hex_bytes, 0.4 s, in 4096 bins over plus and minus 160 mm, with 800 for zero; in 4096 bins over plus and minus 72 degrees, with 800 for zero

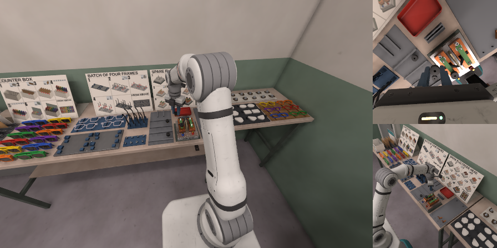R -64 491 603, 0 100 0, 90 0 -44, 24. Base. Camera 616, 0 70 71, 100 0 0

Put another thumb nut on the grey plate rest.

73A4CD8097FB7FDCF1D68800800800
